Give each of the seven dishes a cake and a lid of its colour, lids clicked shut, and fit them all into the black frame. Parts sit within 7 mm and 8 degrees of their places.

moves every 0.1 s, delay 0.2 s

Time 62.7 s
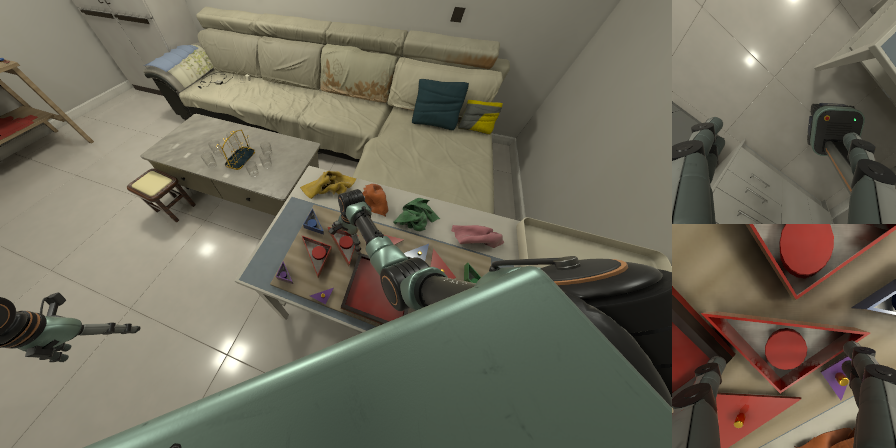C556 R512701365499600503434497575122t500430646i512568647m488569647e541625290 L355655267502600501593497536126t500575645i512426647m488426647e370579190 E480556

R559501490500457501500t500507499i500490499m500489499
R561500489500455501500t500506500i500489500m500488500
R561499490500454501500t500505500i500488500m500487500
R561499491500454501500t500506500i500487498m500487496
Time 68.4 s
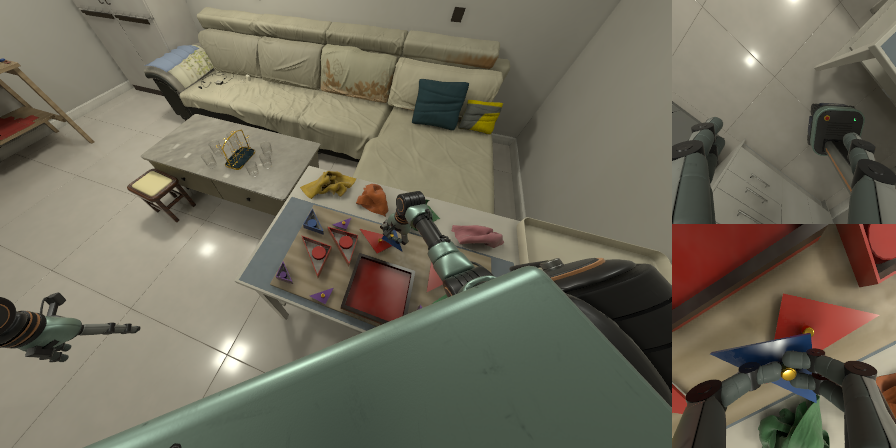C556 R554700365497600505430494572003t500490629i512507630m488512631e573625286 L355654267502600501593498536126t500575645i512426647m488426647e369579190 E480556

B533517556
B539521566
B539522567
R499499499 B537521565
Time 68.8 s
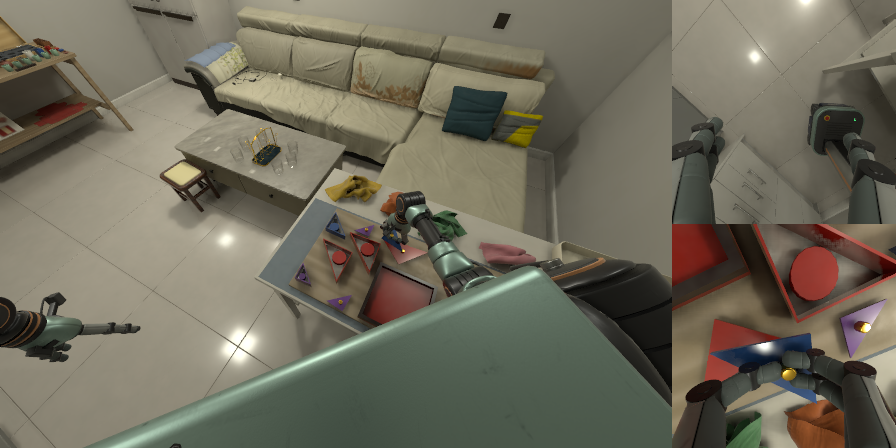C556 R554700366497600505430494571002t500490629i512507630m488512631e572625286 L355654267502600501593498536126t500575645i512426647m488426647e369580190 E480556

B532518557
B524513543
B514507525
Ri500496498m500491494
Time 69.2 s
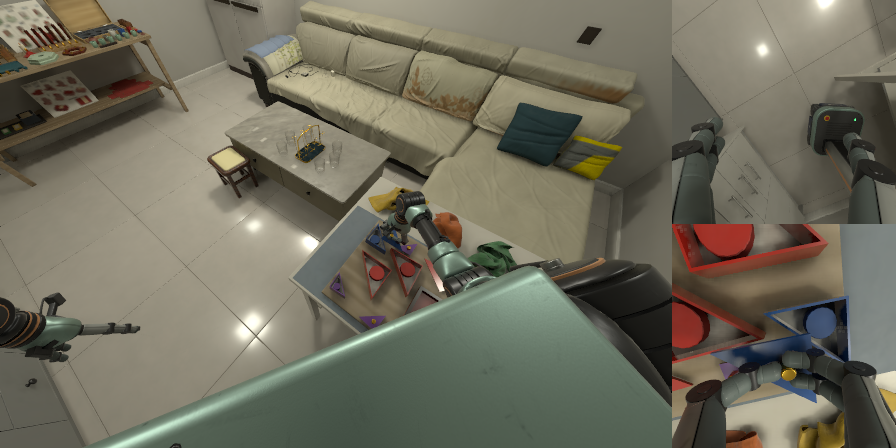C556 R555700365497600505430495572002t500490629i512507630m488512631e575625285 L356655266503600501593497536126t500575645i512426647m488426647e371578189 E480556

hold
hold
hold
hold
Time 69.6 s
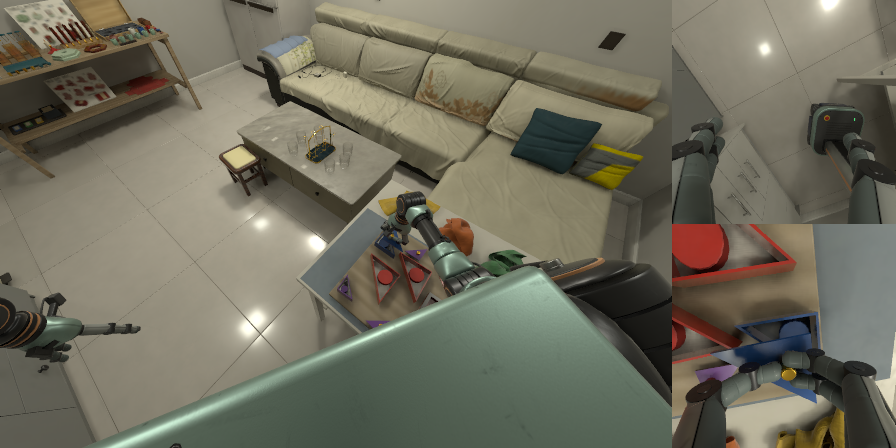C556 R554700365497600505430494572002t500490629i512507630m488512631e573625286 L355654267502600501593498535126t500575645i512426647m488426647e369578190 E480556

hold
hold
hold
hold
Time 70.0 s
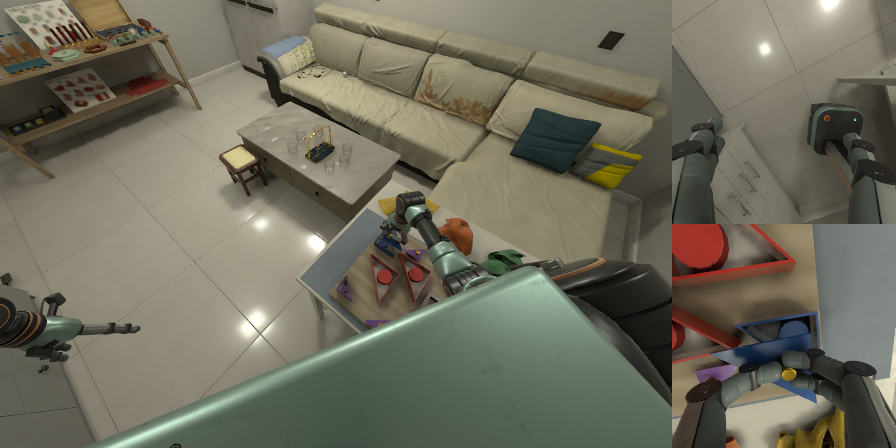C556 R554700365497600505430494572002t500490629i512507630m488512631e574625286 L355655267502600501593497536126t500575645i512426647m488426647e370579190 E480556

Ri500497499m500490494
R500499499
R493501499504500494500
R486502499508501488500
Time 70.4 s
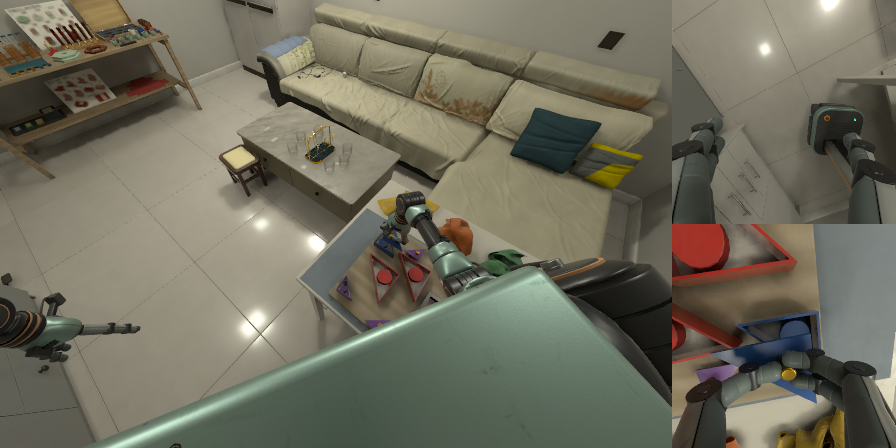C556 R554700365497600505430494571003t500490629i512507630m488512631e573625286 L355654267502600501593498536126t500575645i512426647m488426647e369579190 E480556

R485503497508501488500
R490503497505500492500
R496505498503500496500
R500506499
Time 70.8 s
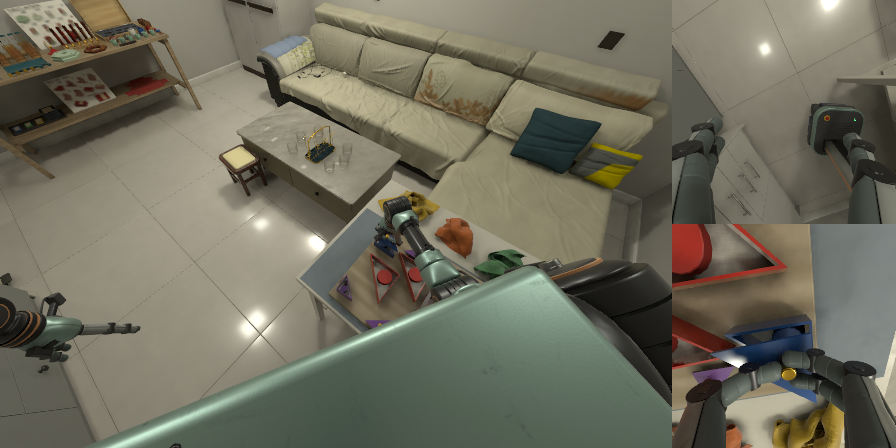C556 R550702365511598514430497572002t500490629i512507630m488512631e565628281 L355654267502600501593497536126t500575645i512426647m488426647e370579190 E480556

R501505499
R499503499
R496501499
R495500499500500502500
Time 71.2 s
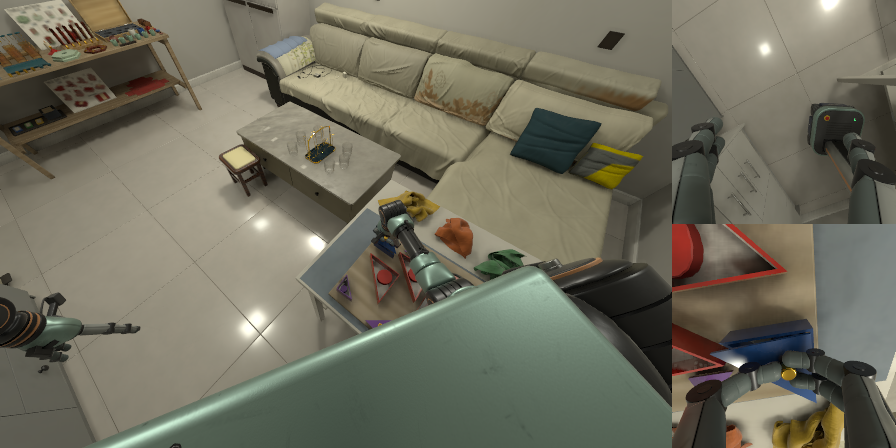C556 R549704365512598516430497572002t500490629i512507630m488512631e563629281 L355654267502600501593498536126t500575645i512426647m488426647e370579190 E480556

R496500499500500505500
R500501499499500508500
R502503499499500508500
R502505499499500506500
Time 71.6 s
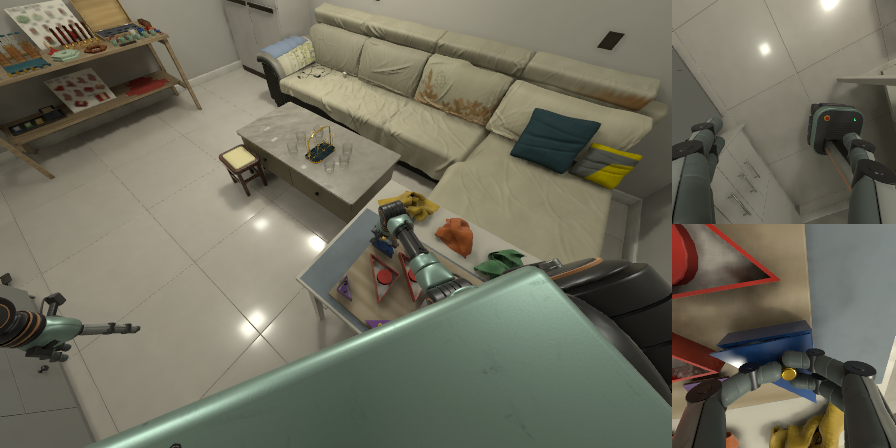C556 R547705365507599515431494572002t500490629i512507630m488512631e565629281 L355654267502600501593498536126t500575645i512426647m488426647e370579190 E480556

R502508499500500503500
R502512498
R502514498
R502516498i500494496m500492497
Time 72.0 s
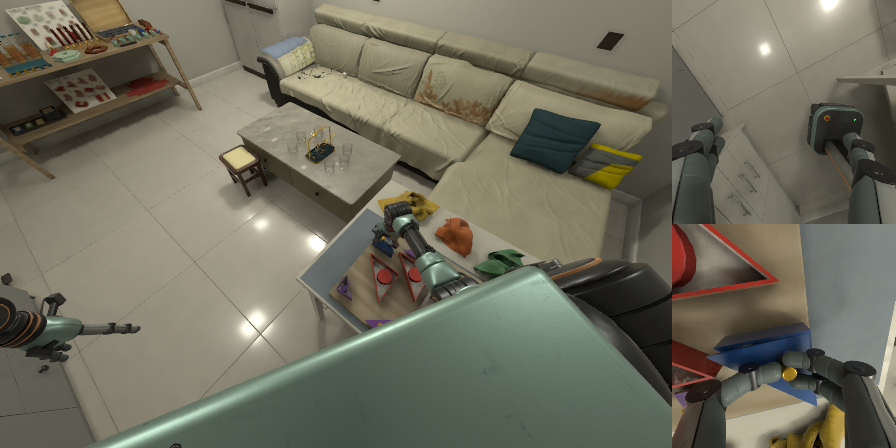C556 R547705366501599516431489571002t500490628i512507630m488512629e567628283 L355655267502600501593497536126t500575645i512426647m488426647e370580191 E480556

R502517498
hold
R502510497
R502502497
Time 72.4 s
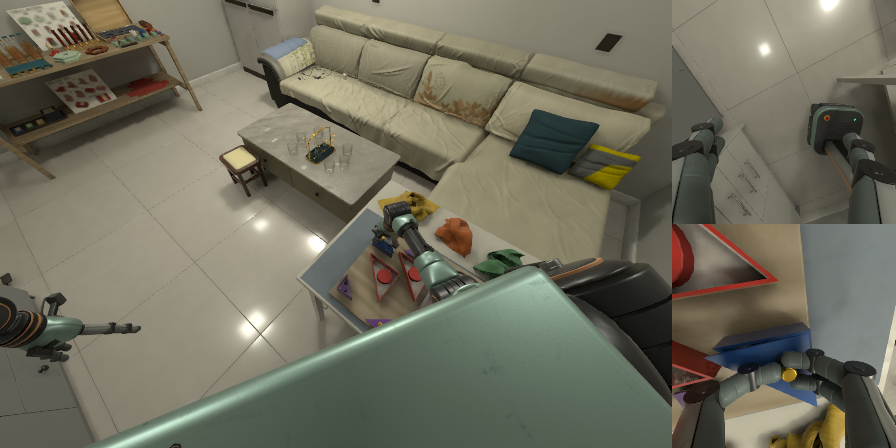C556 R548706367502599516431490572002t500490627i512506629m488512629e566628284 L355655268502600501593497536126t500575645i512426647m488426647e370580192 E480556

R502492498
R502483498500501502500
R501474497501509501500
R500472494500518500500
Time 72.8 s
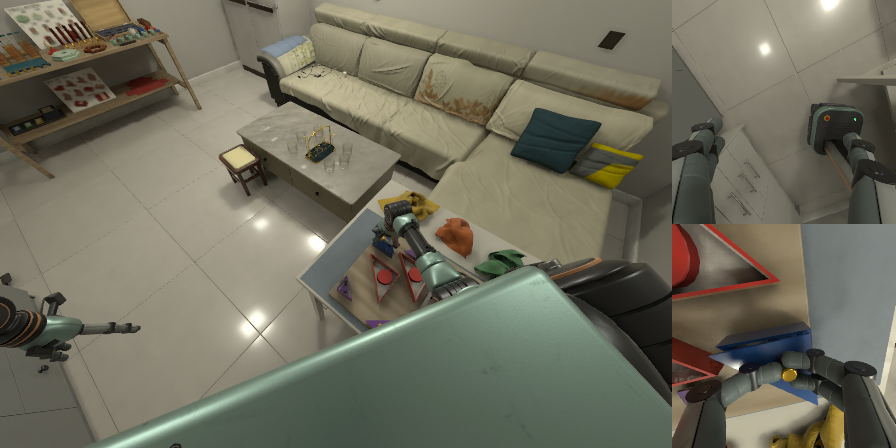C556 R547702364501599514431490572002t500490628i512506629m488512630e568628280 L355654267502600501593498536126t500575645i512426647m488426647e370579189 E480556

R499480493500531500500
R498492493500541500500
R498499493500546500500
R498500493500548500500
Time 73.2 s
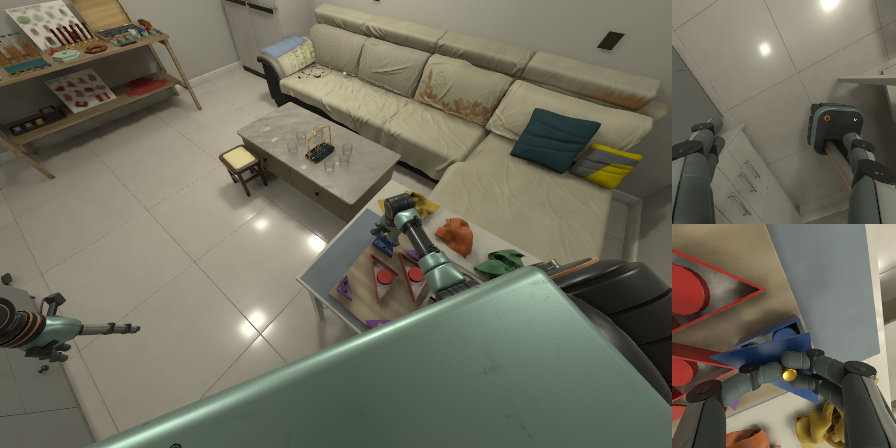C556 R547695363507599513465490593002t500490628i512506629m488512630e568629280 L355654267502600501593498536126t500575645i512426647m488426647e370579190 E480556

R499499492500549500500
R499499491500548500500
R500499491500548500500
R500500492500547500500t500507495i500495498m500492496
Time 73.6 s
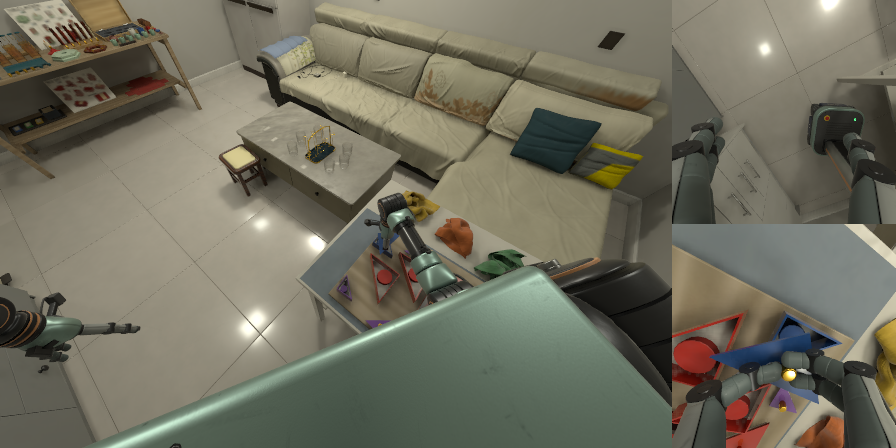C556 R547695360513599506532490594001t500490628i512506629m488512630e564629280 L355654267502600501593498536126t500575645i512426647m488426647e370579190 E480556

R500500492500547500500
R500500493500547500500
R499499492500548500500
R500499492500547500500
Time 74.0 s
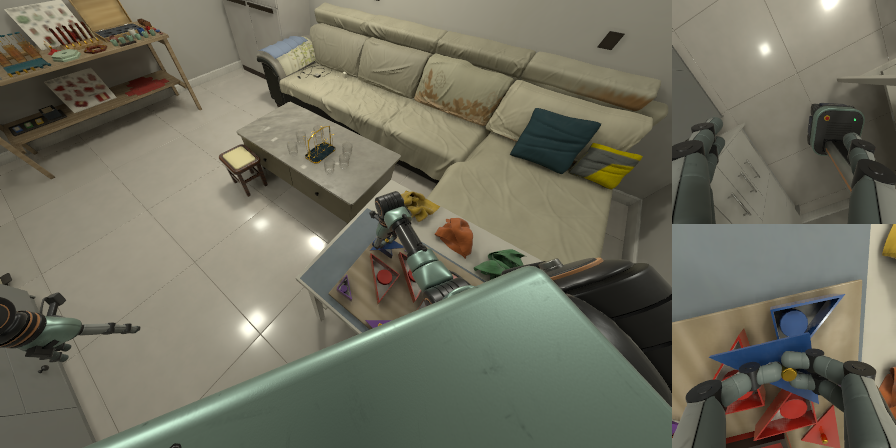C556 R547695356514599496584490553001t500490628i512506629m488512630e562629282 L355654267502600501593498536126t500575645i512426647m488426647e370579190 E480556

R500499492500547500500
R500499492500547500500
R501498494500537500500
R501499495500525500500
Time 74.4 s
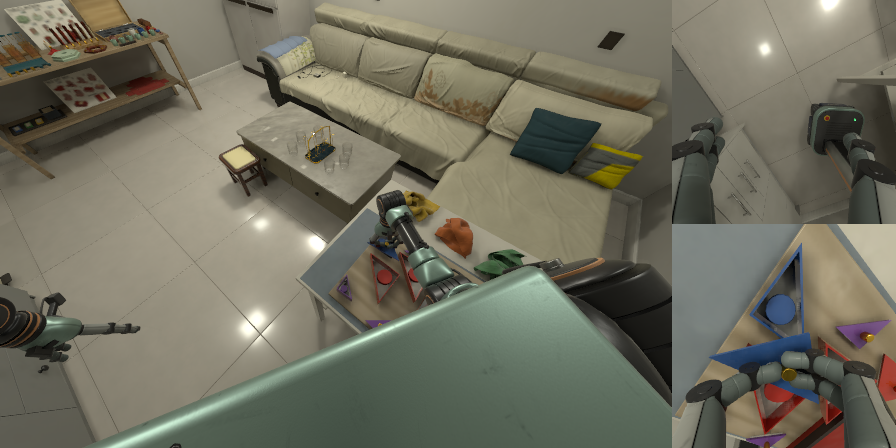C556 R547695353509599488599490489001t500490628i512506629m488512630e564628283 L355654267502600501593498536126t500575645i512426647m488426647e370579190 E480556

R501499497500513500500
R501499498500505500500
R501499500
hold
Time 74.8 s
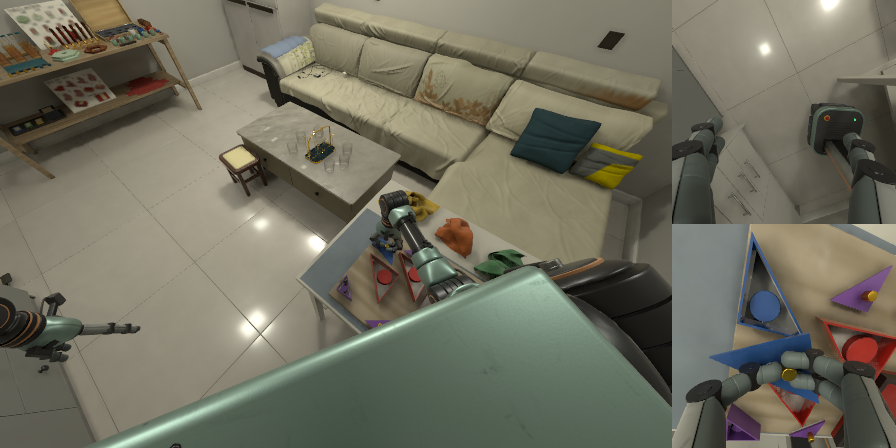C556 R547695351506599486593490466001t500490628i512506629m488512630e565628282 L355654267502600501593498536126t500575645i512426647m488426647e370579190 E480556

R501499500500499500500
R501499500500493500500t500508495i500496499
R501499501500485500500
R501499504501472500500
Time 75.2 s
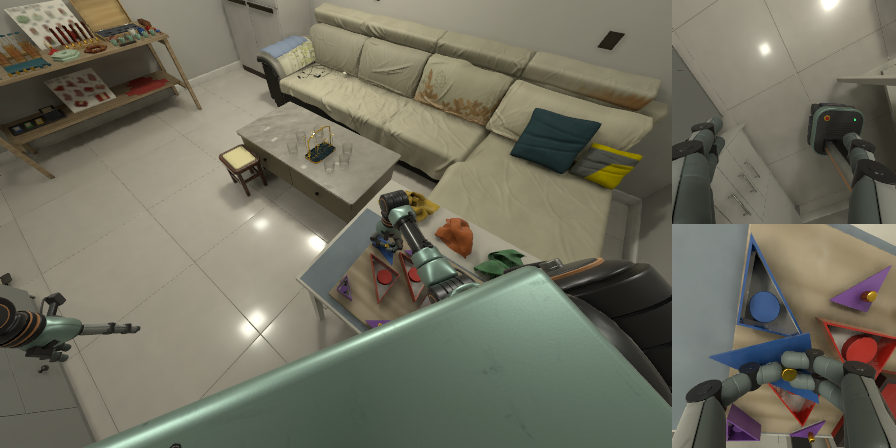C556 R547695351506599486594490469001t500490628i512506629m488512630e565628283 L355654267502600501593498536126t500575645i512426647m488426647e370579190 E480556

R502499506501461500500
R503499507500454500500
R504499507500452500500
R504499507500451500500
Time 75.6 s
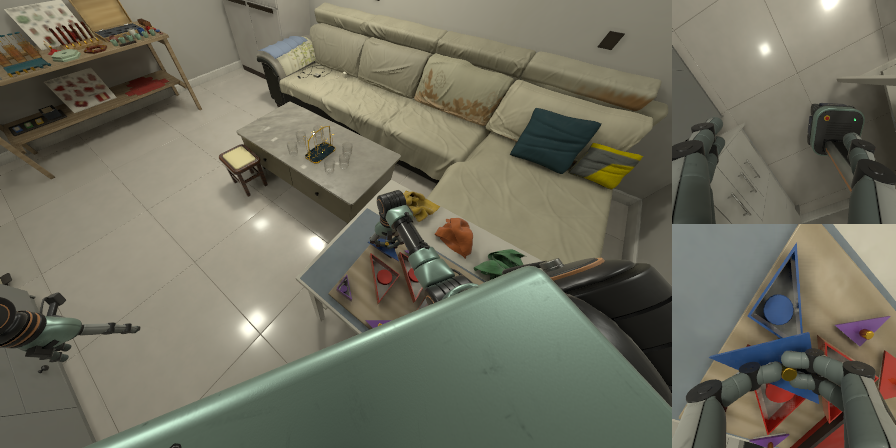C556 R547695354512599491598490518001t500491628i512506630m488512631e563628282 L355654267502600501593498536126t500575645i512426647m488426647e370579190 E480556

R504500506500451500500
R504500506500451500500
R504499507500451500500
R504499507500452500500
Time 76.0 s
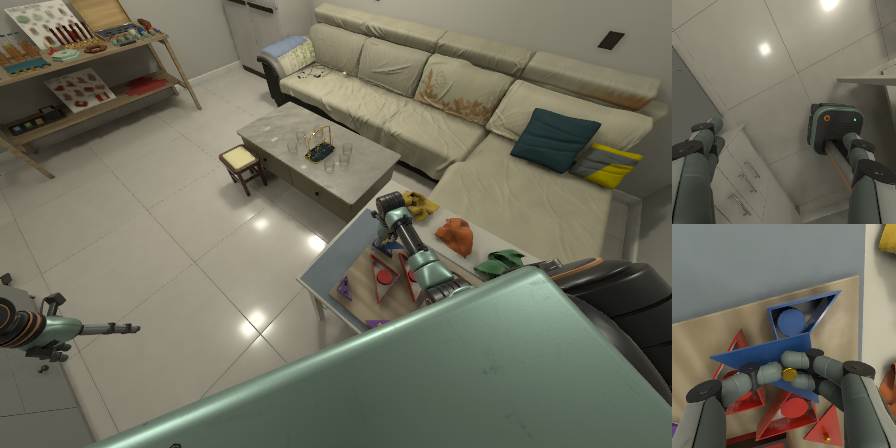C556 R548695358515599501563490577001t500491628i512506630m488512631e563629280 L355654267502600501593498536126t500575645i512426647m488426647e370579190 E480556

R505499507500451500500
R505500507500450500500
R505499507500451500500
R504501507500452500500
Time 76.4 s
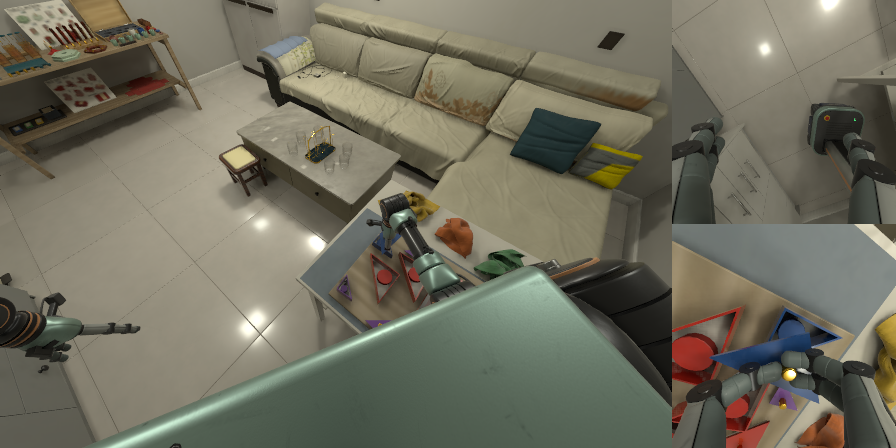C556 R549695361511599510498490599001t500491628i512506630m488512631e567629279 L355654267502600501593498536126t500575645i512426647m488426647e370579190 E480556

R504503507500454501500
R503509505500463500500
R503513503500476500500
R501510500500487500500
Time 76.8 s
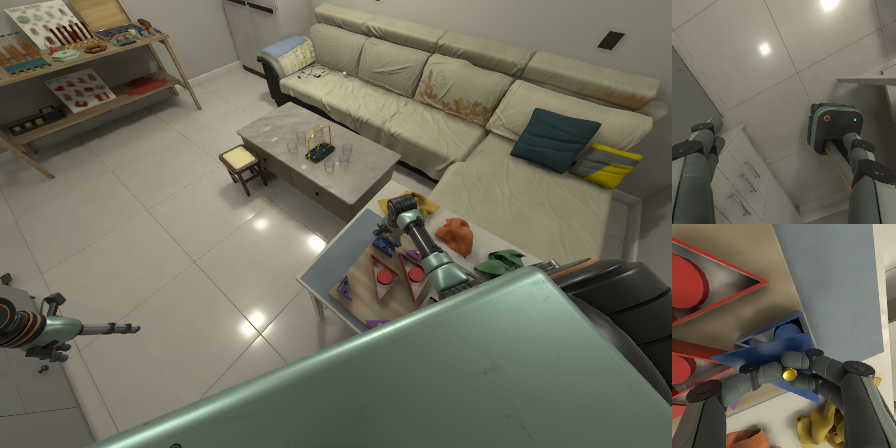C556 R550697364503599515440490579001t500491628i512506630m488512631e571628280 L355654267502600501593498536126t500575645i512426647m488426647e370579190 E480556

R501503500
hold
R501499499
hold
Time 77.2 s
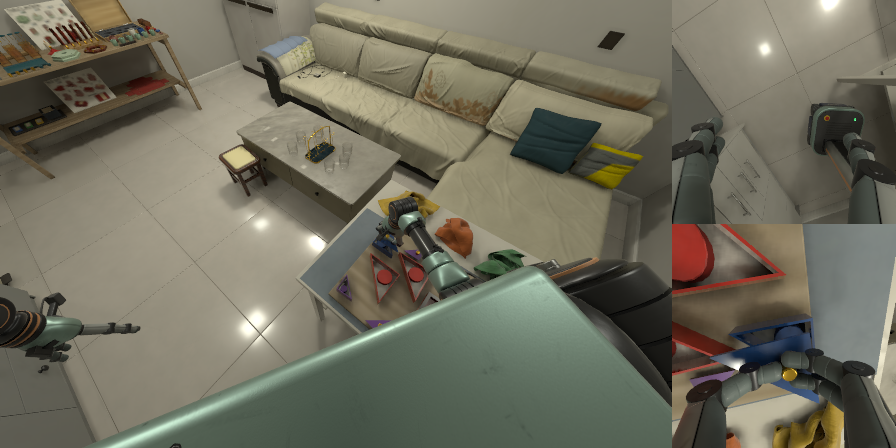C556 R550700365501599515431490572001t500491628i512506630m488512631e571628280 L355654267502600501593498536126t500575645i512426647m488426647e370579190 E480556

R497501500500501497500
R493503500500503493500
R492504500500504493500
R495504499500503495500
R498505499
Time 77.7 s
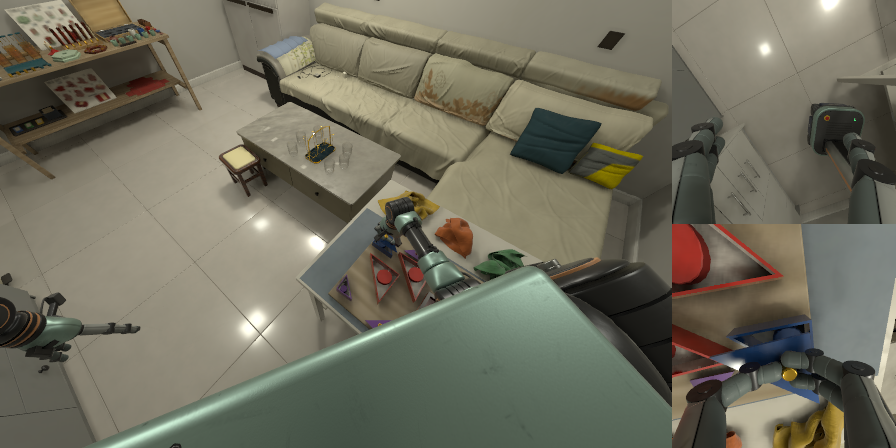C556 R548701365507599514433494574001t500491628i512506630m488512631e565629281 L355654267502600501593498536126t500575645i512426647m488426647e369579190 E480556

R500506499
R501505499i500497499m500491495
R499502499
R496500500
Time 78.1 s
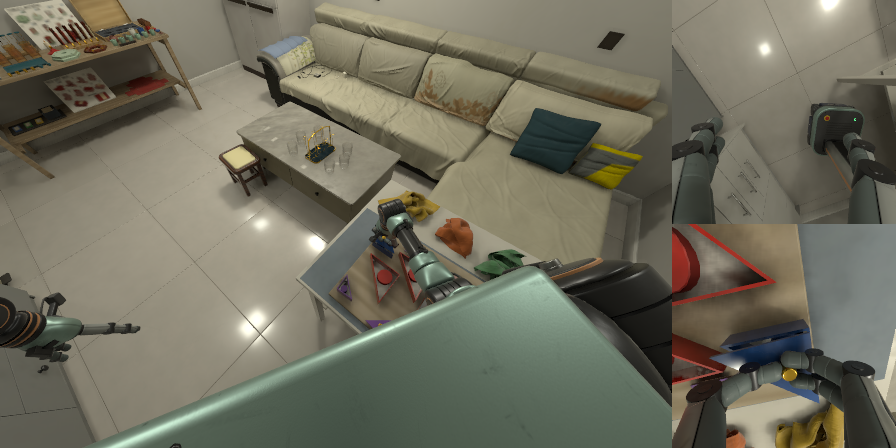C556 R547704365511598514434496575001t500491628i512506630m488512631e563629281 L355654267502600501593498536126t500575645i512426647m488426647e370579190 E480556

R495500499500500502500
R497501499500500505500
R501502499500500508500
R503503500500500508500
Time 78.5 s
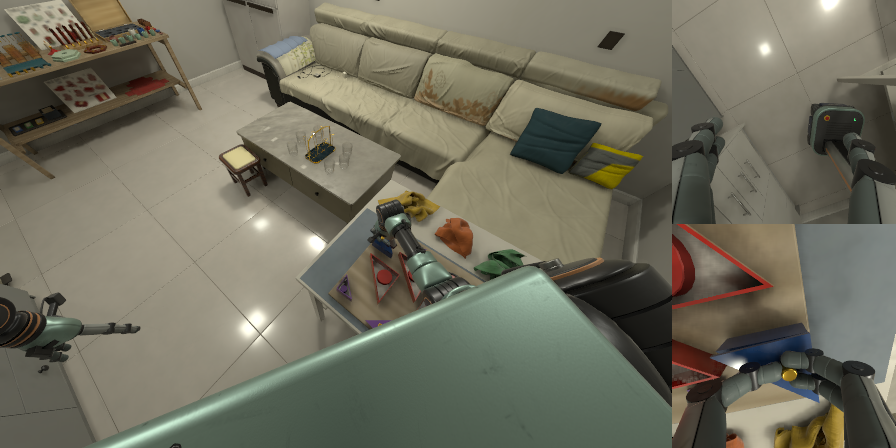C556 R546705365509599514434495575001t500491628i512505630m488512631e563629281 L355654267502600501593498536126t500575645i512426647m488426647e370579190 E480556

R503504499500500506500
R501506499500500503500
R501510499
R501513498
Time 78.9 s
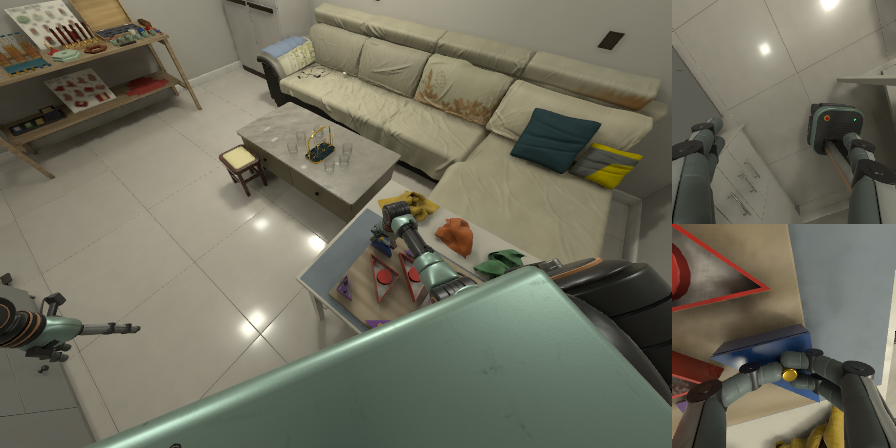C556 R545706365499599514435488575001t500491628i512505630m488512630e566628282 L355654267502600501593498536126t500575645i512426647m488426647e370579190 E480556

R501516498499500500500t500506497i500495498m500493497
R502516498
R501514498
R501507498
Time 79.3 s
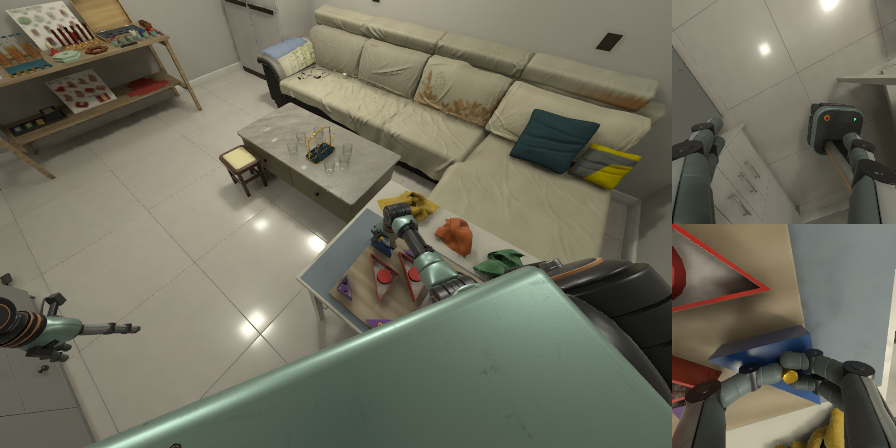C556 R546707367499599515435488575000t500491626i512504628m488511628e566628285 L355655268502600501593497536126t500575645i512426647m488426647e370580192 E480556

R501497497
R501489498
R501481498500501500500
R501472498501508500500
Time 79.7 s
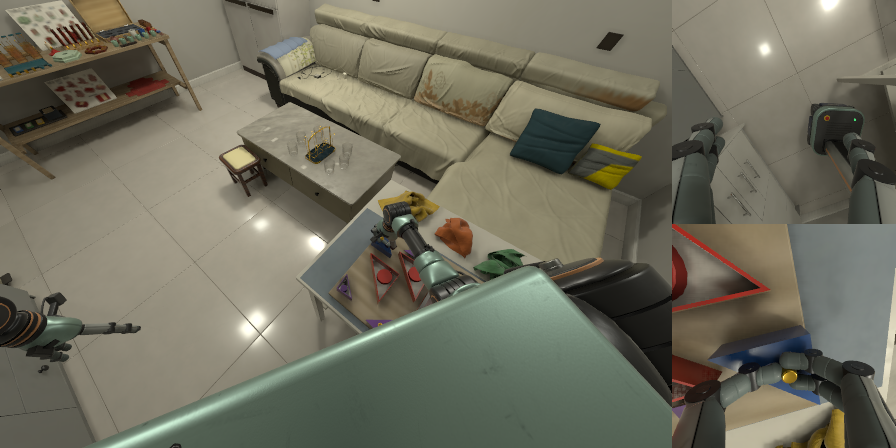C556 R545706365499599513435489575000t500491628i512505629m488512630e567628281 L355654267502600501593498536126t500575645i512426647m488426647e370580190 E480556

R501471494500518500500t500508496i500495497m500491496
R500479493500531500500
R500492493500541500500
R500498493500546500500
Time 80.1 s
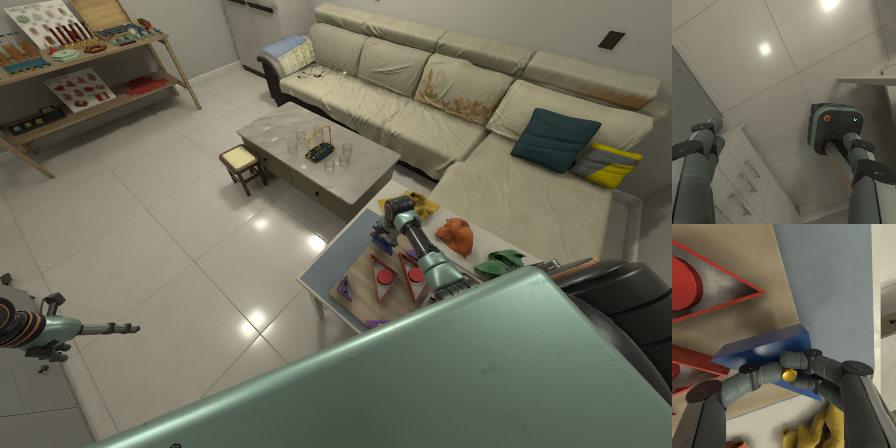C556 R546696364501599514449489585000t500491628i512504629m488512631e568628279 L355654267502600501593498536126t500575645i512426647m488426647e370579190 E480556

R500499493500547500500
R500499492500548500500
R500499491500547500500
R500499492500547500500
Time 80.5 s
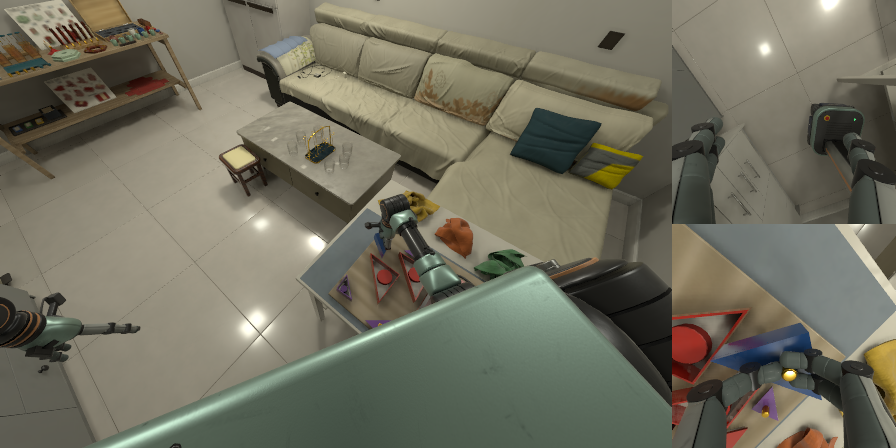C556 R546695361509599510512489599000t500491629i512504629m488512631e565629278 L355654267502600501593498536126t500575645i512426647m488426647e370579190 E480556

R501499492500548500500
R501499491500548500500
R501499492500547500500
R501499492500547500500
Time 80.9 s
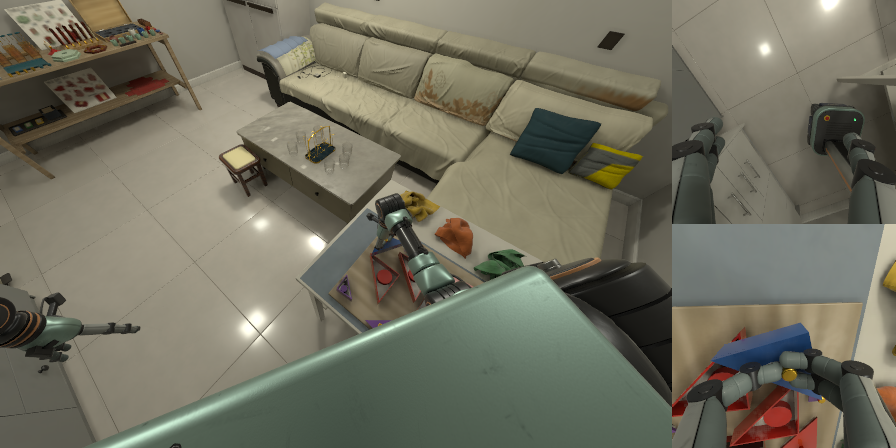C556 R547696358514599502572489569000t500491629i512504629m488512631e563629280 L355654267502600501593498536126t500575645i512426647m488426647e370579190 E480556

R501498493500548500500
R501498493500547500500
R501499492500545500500
R501500493500536500500
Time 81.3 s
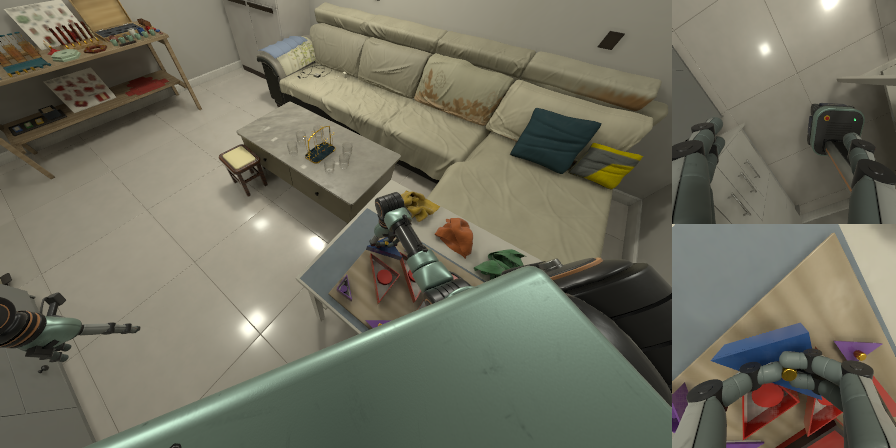C556 R547695354512599493599489508000t500491629i512504629m488512631e563629281 L355654267502600501593498536126t500575645i512426647m488426647e370579190 E480556

R501499495500525500500
R501498497500514500500
hold
Rt500508495i500496498m500491495
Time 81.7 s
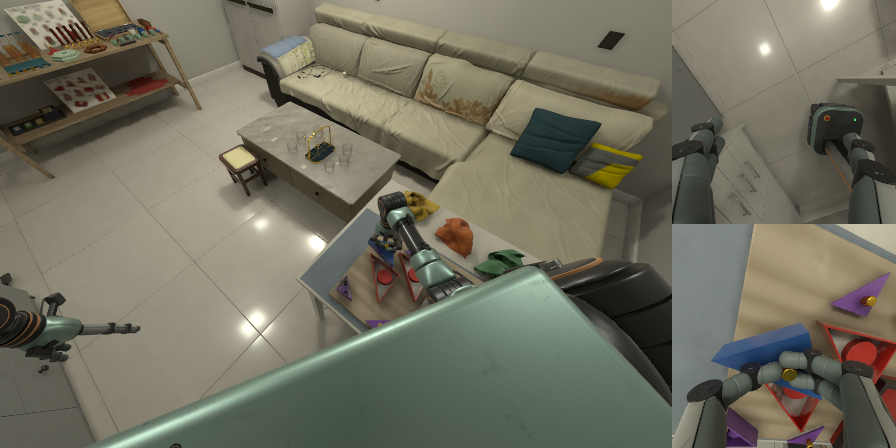C556 R547696351507599488592489463000t500491629i512504629m488512631e564629281 L355654267502600501593498536126t500575645i512426647m488426647e370579190 E480556

hold
hold
B494499493
B484498479
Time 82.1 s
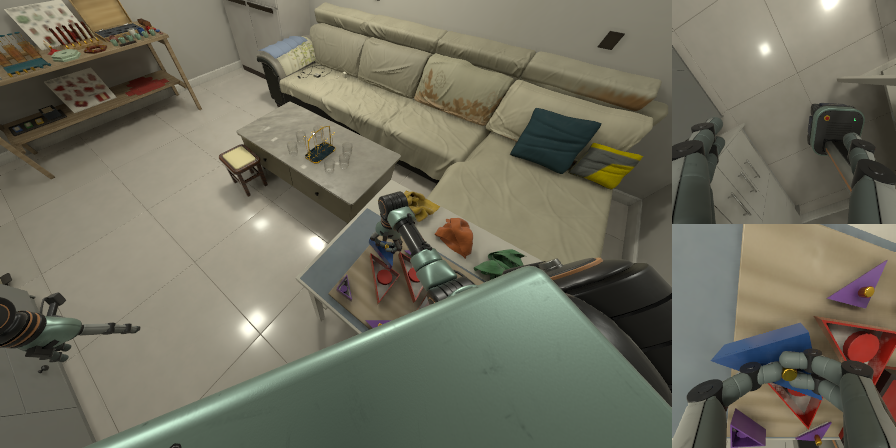C556 R547696351507599488591489461000t500491629i512504629m488512631e564629281 L355654267502600501593498536126t500575645i512426647m488426647e370579190 E480556

B470497462
R504498496501500501500 B459496447
B450495436
B445494430
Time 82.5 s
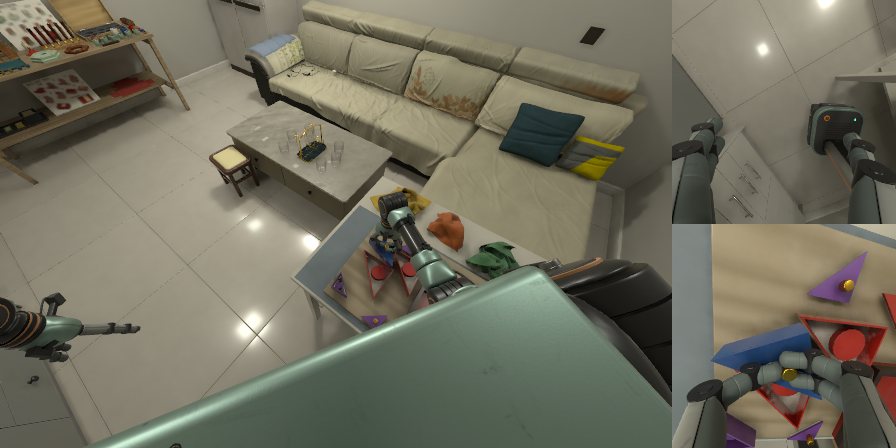C557 R548696350508599488591488461000t500491629i512504629m488512631e569628275 L356655266503600500593497536126t500575645i512426647m488426647e372578188 E480556

B443494427
B444495427
B450496434
B456496443
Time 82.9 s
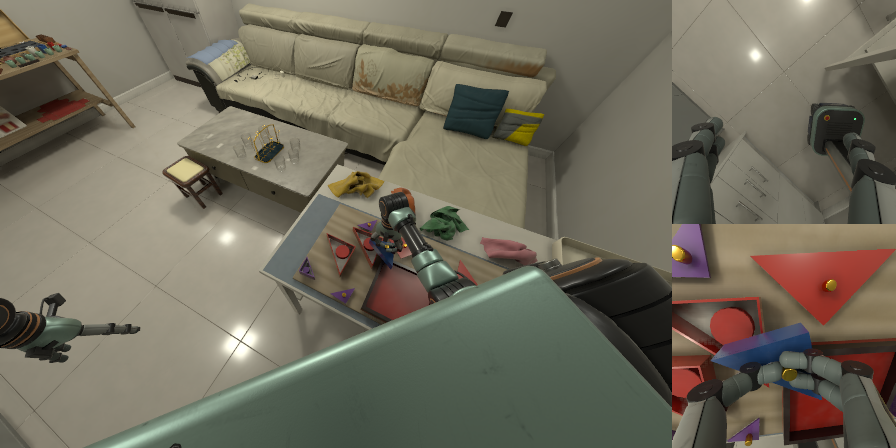C556 R546696351507599489591489461000t500491629i512504629m488512631e566629277 L355654267502600501593498536126t500575645i512426647m488426647e369579191 E480556

B468497459
B481498475
hold
hold
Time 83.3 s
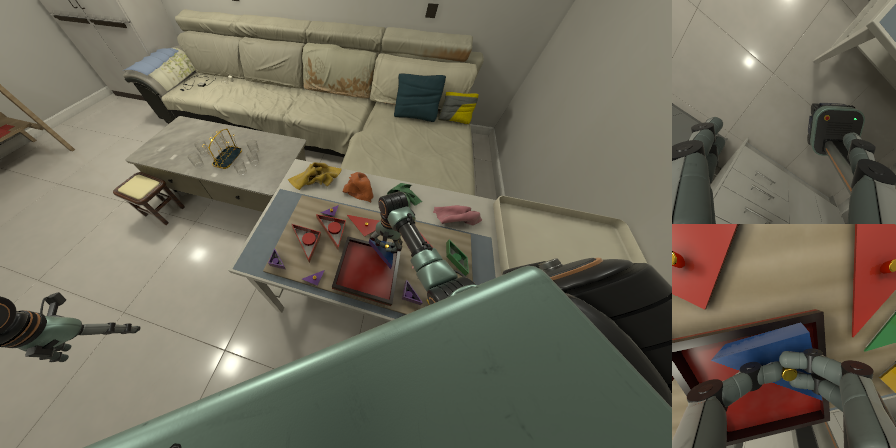C556 R546695352506599489591490461000t500491629i512504629m488512631e564629282 L354654268502600501593498536126t500575645i512426647m488426647e369580192 E480556

hold
hold
hold
hold
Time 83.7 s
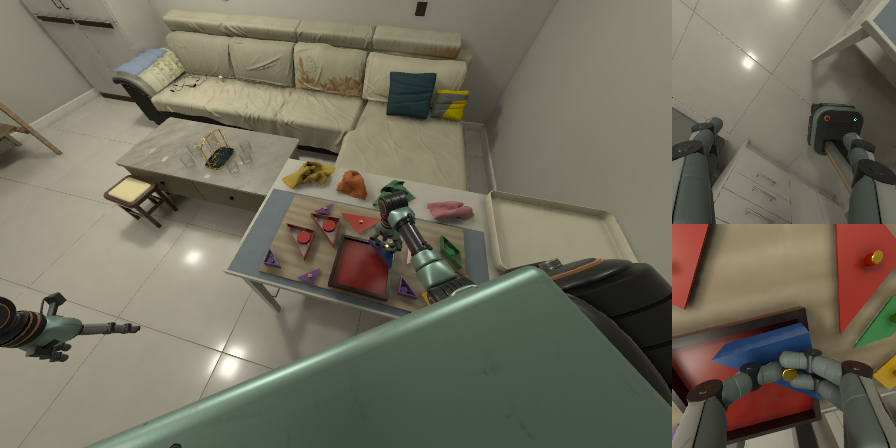C556 R547696351507599488591489461000t500491629i512504629m488512631e565628281 L355655267502600501593498536126t500575645i512426647m488426647e370580189 E480556

hold
hold
hold
hold
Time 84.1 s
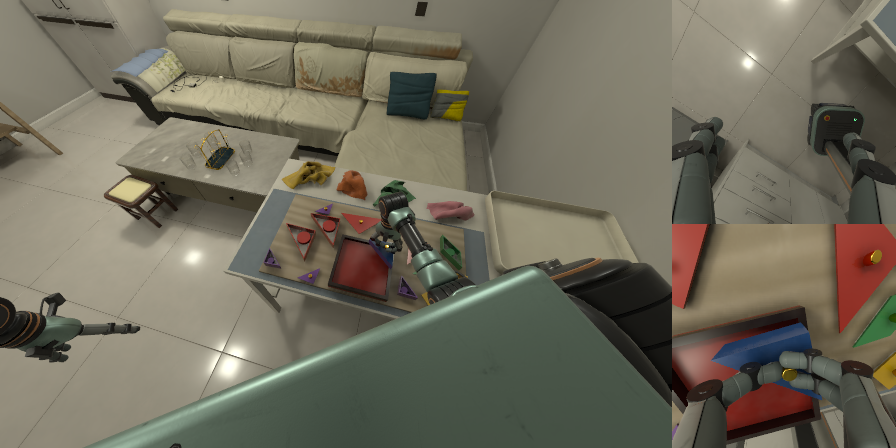C556 R547696351507599489591489461000t500491629i512504629m488512631e564629282 L355654267502600501593498536126t500575645i512426647m488426647e369579190 E480556

hold
hold
R501500499499502502500i500497499m500490494
R499502501497504503500
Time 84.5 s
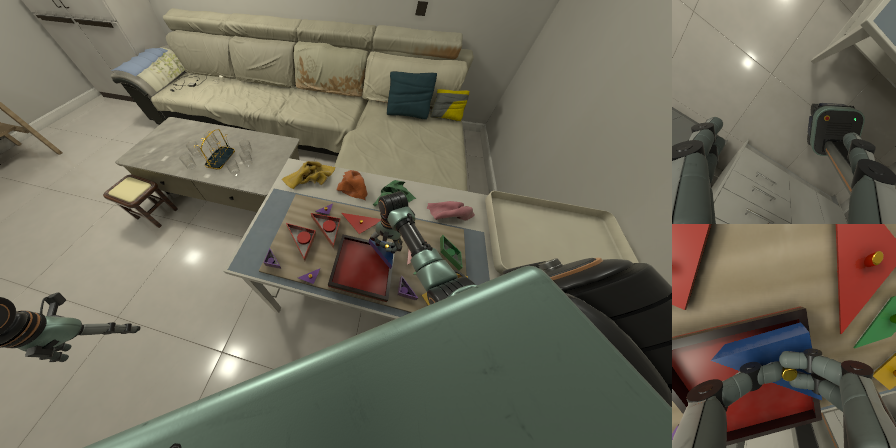C556 R547696351507599489591489461000t500491629i512504629m488512631e565629281 L355654267502600501593498536126t500575645i512426647m488426647e370579190 E480556

R499503502497504503500
R499503501498503502500
R501504500
R501505499
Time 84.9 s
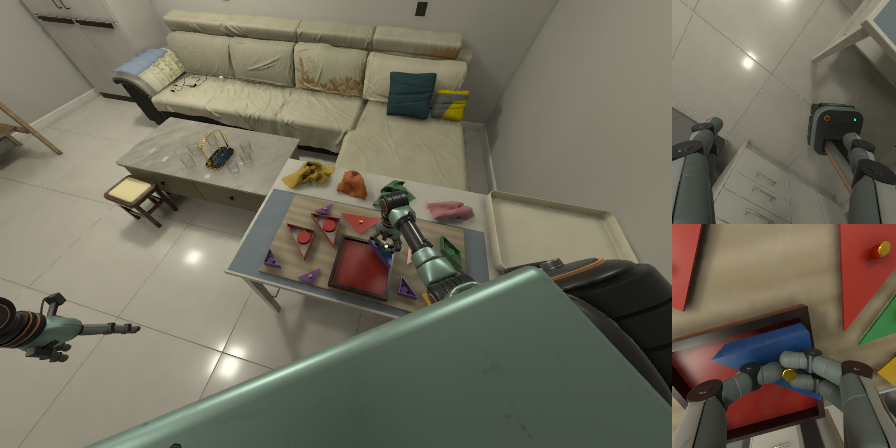C556 R546697352503599485590491457000t500491629i512504630m488512631e565628284 L355654267502600501593498536126t500575645i512426647m488426647e370579190 E480556

R502506499
R503506500
R504506501
R503506502
